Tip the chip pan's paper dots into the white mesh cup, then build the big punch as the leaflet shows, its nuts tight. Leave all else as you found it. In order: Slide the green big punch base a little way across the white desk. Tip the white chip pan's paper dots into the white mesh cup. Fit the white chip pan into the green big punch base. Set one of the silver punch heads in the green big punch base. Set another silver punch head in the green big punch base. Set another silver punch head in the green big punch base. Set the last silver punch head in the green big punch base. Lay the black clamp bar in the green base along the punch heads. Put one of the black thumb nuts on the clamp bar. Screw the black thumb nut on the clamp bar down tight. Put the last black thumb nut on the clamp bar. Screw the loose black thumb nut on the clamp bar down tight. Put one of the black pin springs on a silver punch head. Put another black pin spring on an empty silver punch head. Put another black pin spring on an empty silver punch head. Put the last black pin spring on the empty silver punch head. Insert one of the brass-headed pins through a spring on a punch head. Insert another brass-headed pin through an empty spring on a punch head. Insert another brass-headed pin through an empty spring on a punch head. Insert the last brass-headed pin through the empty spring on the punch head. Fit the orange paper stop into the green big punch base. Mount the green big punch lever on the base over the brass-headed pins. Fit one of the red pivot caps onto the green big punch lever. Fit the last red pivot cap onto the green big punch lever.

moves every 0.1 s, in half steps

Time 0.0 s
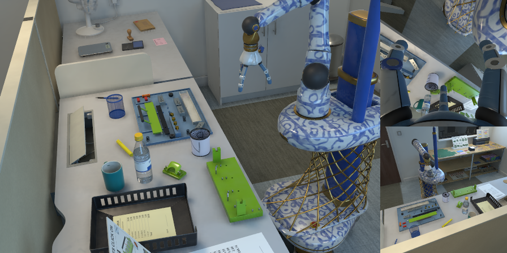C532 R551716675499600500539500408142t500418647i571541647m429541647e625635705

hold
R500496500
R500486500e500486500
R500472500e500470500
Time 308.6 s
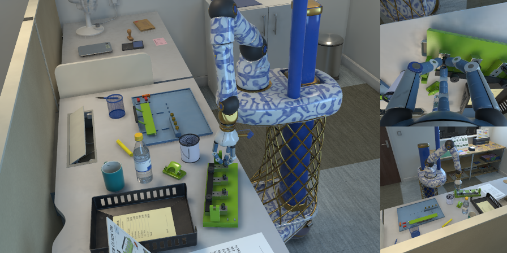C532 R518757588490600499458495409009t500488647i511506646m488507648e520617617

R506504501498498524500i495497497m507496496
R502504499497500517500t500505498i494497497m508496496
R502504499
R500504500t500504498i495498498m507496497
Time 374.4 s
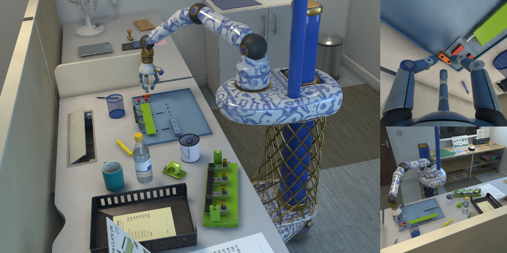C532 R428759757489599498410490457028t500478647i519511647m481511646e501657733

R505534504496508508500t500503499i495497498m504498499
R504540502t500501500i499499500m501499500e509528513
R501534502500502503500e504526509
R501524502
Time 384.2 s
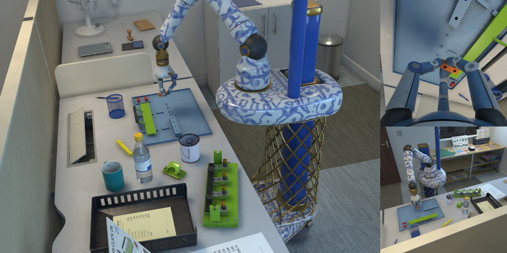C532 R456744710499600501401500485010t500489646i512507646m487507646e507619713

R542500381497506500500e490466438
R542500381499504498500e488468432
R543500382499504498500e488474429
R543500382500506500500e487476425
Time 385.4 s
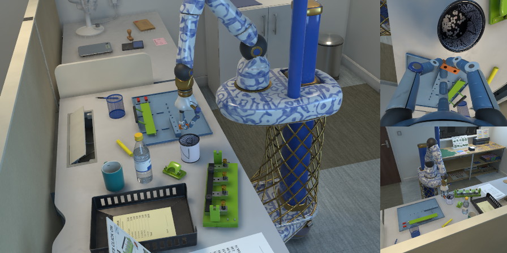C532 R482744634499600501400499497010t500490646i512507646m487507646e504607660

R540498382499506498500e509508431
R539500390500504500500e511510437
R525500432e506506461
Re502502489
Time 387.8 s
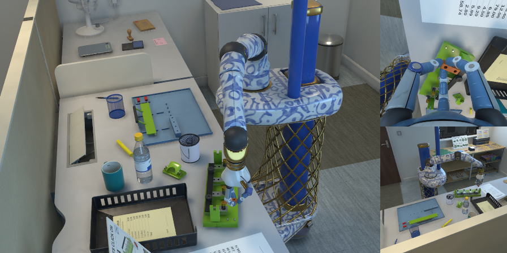C532 R523748520500600502401500516009t500490646i512507646m487507646e527649593

R506566478
R498556494
R497540500
R498520501
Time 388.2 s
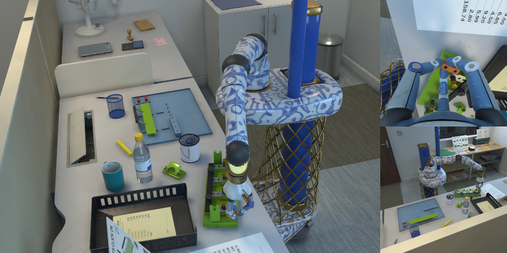C532 R523759518499600502401499515009t500490646i512507646m487507646e529659590

hold
Ri487497493
hold
Ri487497494
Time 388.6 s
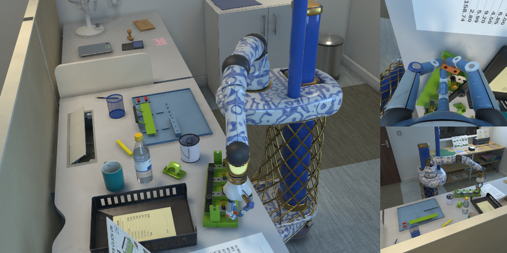C532 R523759518499600501401499515009t500490646i512507646m487507646e529659590

hold
hold
R497504500499500498500
R496508501496498498500
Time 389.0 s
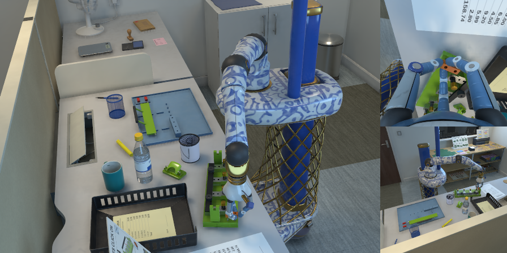C532 R523760518500600500401500515009t500490646i512507646m487507646e529660590

R496510501t500502499
R497510502
R498510501499500498500
R498510501
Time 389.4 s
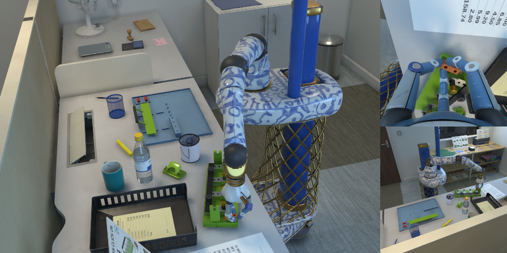C532 R522762518501600499401501514009t500490646i512507646m487507646e527660590

R500508500
R500508500m513498494
hold
hold
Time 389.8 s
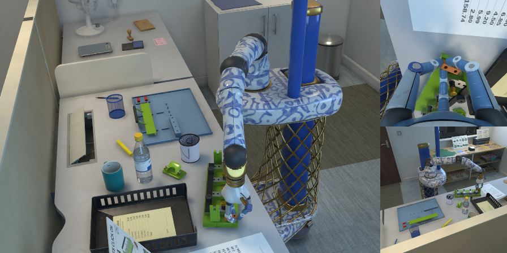C532 R522763518501600499401501515009t500490646i512507646m487507645e527661590

hold
R501498502e494500502
R501488502
R500482500
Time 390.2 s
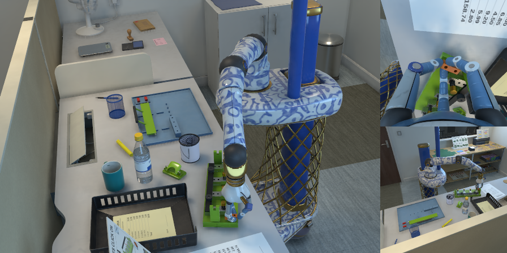C532 R522761518501600499401501515009t500490646i512507646m487508645e527660591

R498480501
R498486501
R500494500
hold
hold
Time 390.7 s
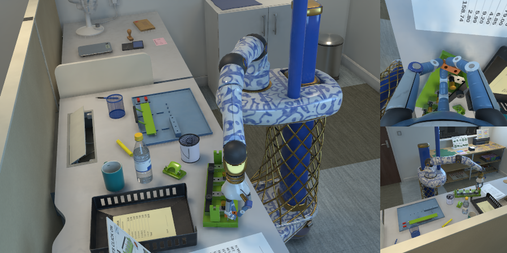C532 R522759518501600499401501515009t500490646i512507646m487508645e526658591

hold
R501504502498500501500
R502510503497498502500i486497493
R502512503494498502500
R502510503494498502500
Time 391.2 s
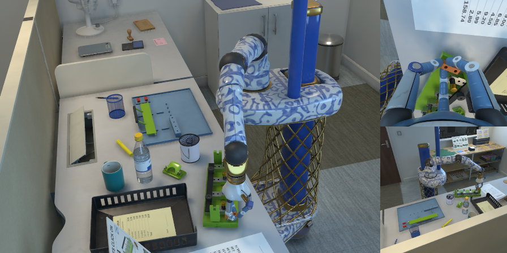C532 R523761519500600497401500514009t500490646i512507646m487508645e526657591

hold
hold
hold
R500500500
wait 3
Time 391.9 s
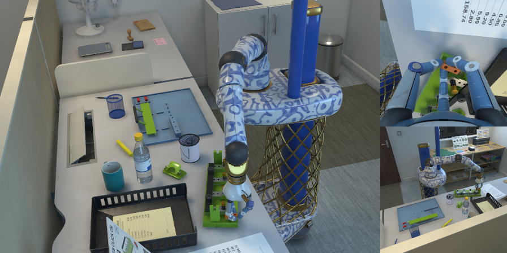C532 R523762519499600495401500513009t500490646i512507646m487508645e526657591

R500502500496500501500
R500504500496502501500m513498495
R498508501496502501500
R498512501
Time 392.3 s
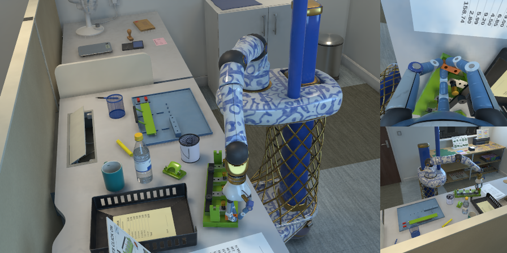C532 R523763519499600493401500514009t500490646i512507646m487508646e526656592

hold
hold
R500500500
hold
hold
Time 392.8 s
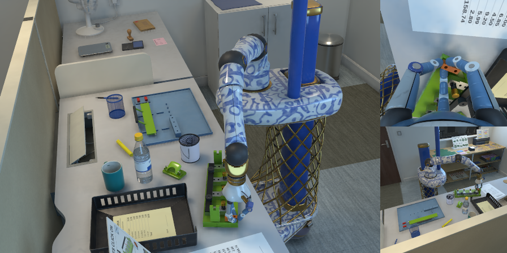C532 R523764519499600492401500514010t500490646i512507646m487508646e526656592

hold
R500504500
R500510500
R500512500
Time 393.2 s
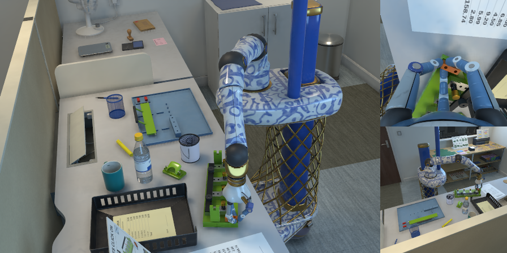C532 R523765519499600492401500514009t500490646i512507646m487508646e526657591

R500512500
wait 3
R500506500
R500504500t500501499i490498495m510498496
Rt500501500i496499499m503499499
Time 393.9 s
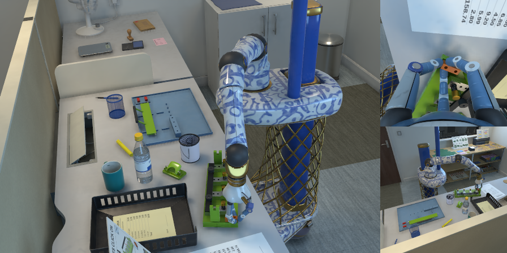C532 R523765519498600492401500514009t500490646i512507646m487508646e526657591

R500504500t500499500i501500500m499500500
Rt500499500i501501500m499501500
Rt500498500i501501500m499501500
Rt500497500i502502500m498502500
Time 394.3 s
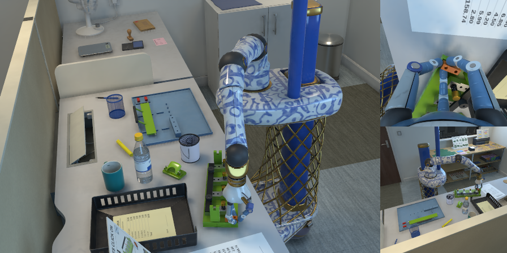C532 R523765519499600492401500514013t500488646i514507646m486508645e526657591

Rt500496500i503502500m497503501
Rm496503501
Ri500501500m496503501
Rm496503501
Ri499500500m496503502
R498496501m496503502
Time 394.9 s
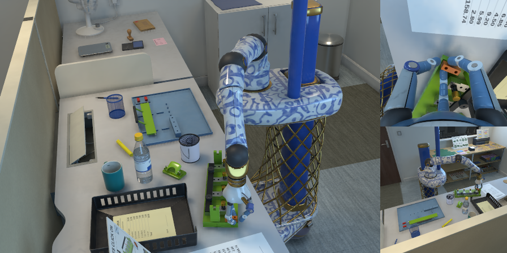C532 R523765519499600492401500514018t500485646i515509646m484509645e526658591

R498488501m496503502
R500476500m497503501
R500470500t500497500i501500500m501499500
R501480502m503498500
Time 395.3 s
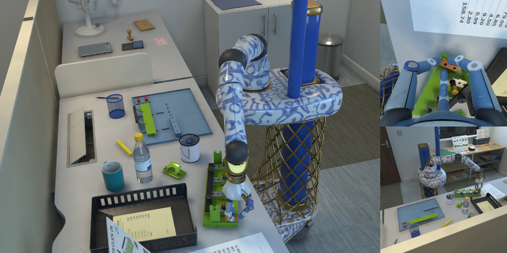C532 R523761519499600492401500514021t500484646i515509646m480512646e526654592

Rt500497501
R500498500t500498501i501501501
hold
R498496501t500497500i503502500m498501500
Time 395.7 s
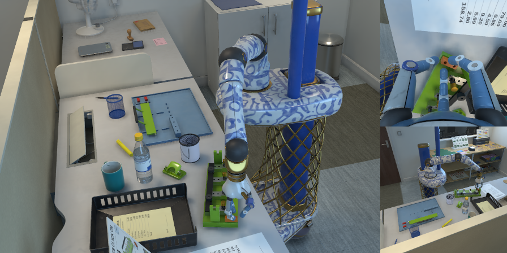C532 R523760519499600492401500514022t500481647i517510647m483510646e526654592

R496482508500504500500
R490466517500508500500
R480446537500516500500t500495500i505503500m495502500
R468436555503524500500t500497500i503501500m497501500
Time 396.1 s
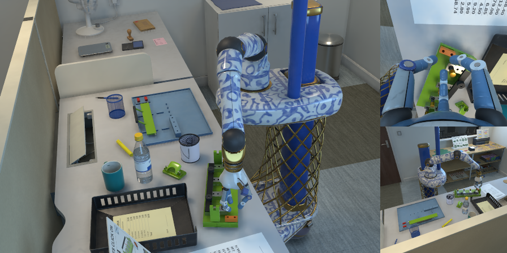C532 R520753523498600492402500520029t500477647i519511646m481511646e525645595

R455450577503534500500t500496500i504502500m496502500e475422548
R445472594502542499500
R439488604503548498500t500498500
R436496609503550498500
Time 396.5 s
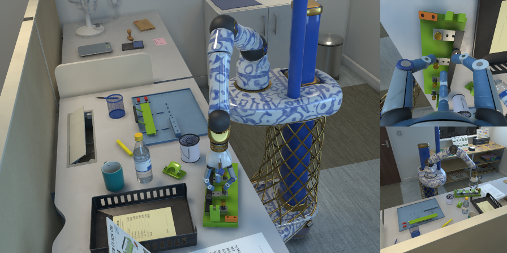C532 R508746544496600494414500552037t500473647i523513646m477513646e520630606

R437500610503550498500
R438500609502548499500
R437500608503550500500
R437500608504550499500
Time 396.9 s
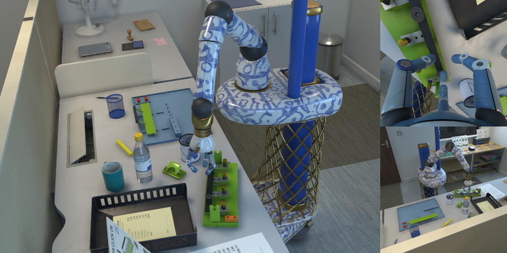C532 R494746567495600496439500579037t500473647i523513646m477513646e517621616

R437498608503548498500
R437498608502548499500
R436500609502550499500e469482550
R437500608502548499500
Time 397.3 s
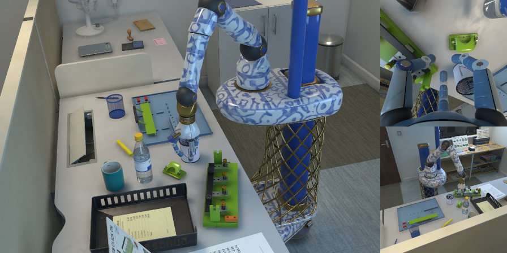C532 R480746591496600498471501596037t500473647i523513646m477513646e511616626

R436500609502550499500
R437500608502548499500
R437500608502548499500
R437500608502548499500
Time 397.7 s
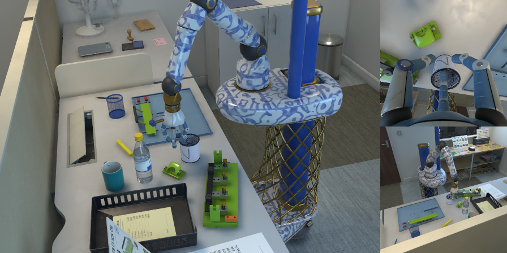C532 R467746614496600500507501600037t500473647i523513646m477513646e505614637

R437498608502550499500
R437498608500550497500e465504558
R436500609499550498500e465508560
R436500609500548500500e467512554
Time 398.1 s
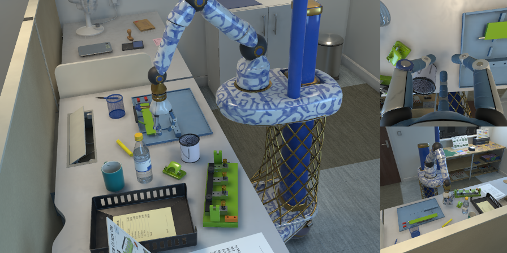C532 R453746637498600500542501591037t500473647i523513646m477513646e498615649

R437500608502548499500e471514548
R437500608500548500500
R437500608500548500500
R437500608500550500500
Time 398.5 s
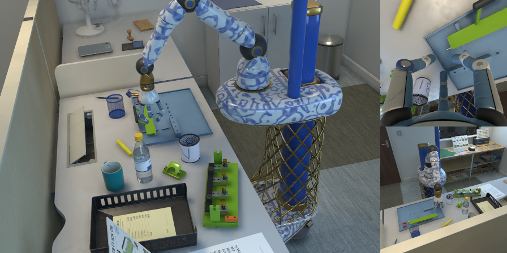C532 R440746661499600501572500570037t500473647i523513646m477513646e491619659

R436500606500548500500
R436500606500548500500
R439504604500548500500e470538547
R443508598501544502500e470544547
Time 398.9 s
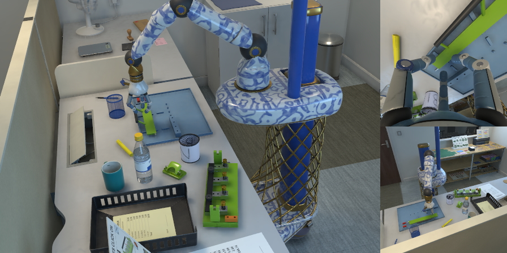C532 R426747683501600500592499540037t500473647i523513646m477513646e484626669

R451520585501538502500
R463532564500530503500
R475532543500520503500
R484524526501510502500
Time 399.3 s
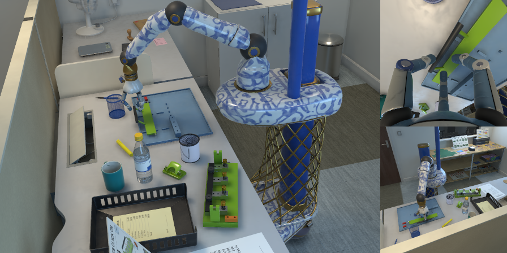C532 R419753696500600500598500521037t500473647i523513646m477513646e479637676

R493512510500504500500
R498504501
hold
R502500499501500502500
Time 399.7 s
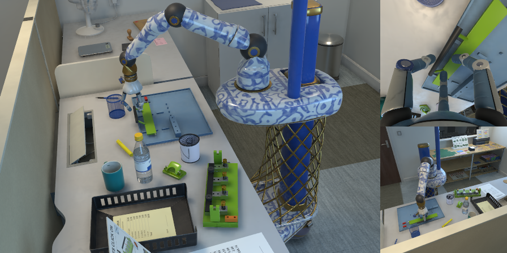C532 R419754696500600500598500520037t500473647i523513646m477513646e478639677

hold
R500500500
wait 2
R499510498
R497524500500498500500
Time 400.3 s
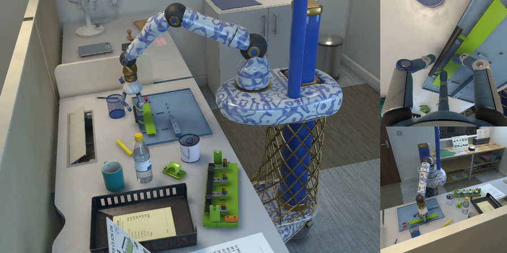C532 R419755696500600500598500520037t500473647i523513646m477513646e477639677

R497536500
R497540500
R498534501
R501524502
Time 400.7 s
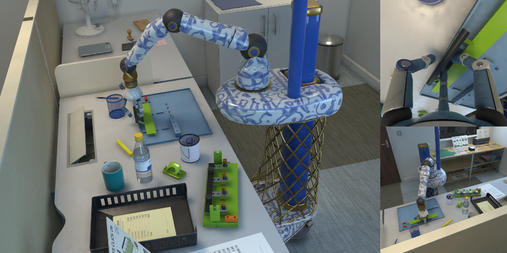C532 R418762696500600500598500521037t500473647i523513646m477513646e475645677

R500512500
hold
hold
hold
Rt500505500i496498500m504498500
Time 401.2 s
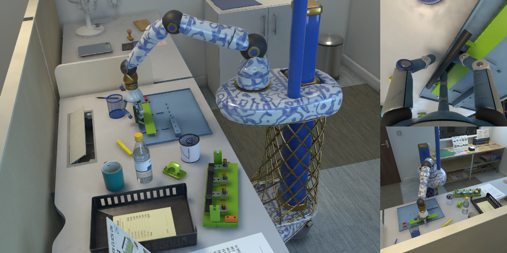C532 R418764696500600500598500521037t500473647i523513646m477513646e475646677

hold
Rt500505500m504498500
Rt500505500i496498500m504498500
Rt500505500i496498500m504498500
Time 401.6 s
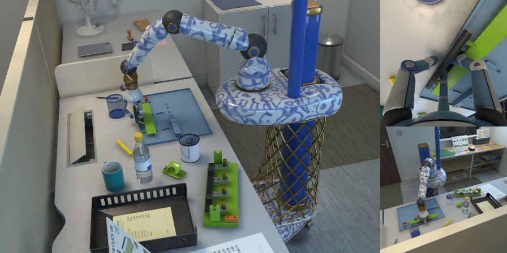C532 R418764696500600500598500521025t500480647i519511646m482511646e475646677

Rt500505500i496498500m504498500
Rt500505500i496498500m504498500
Rt500505500i496498500m504497500
Rt500505500i496498500m504497500
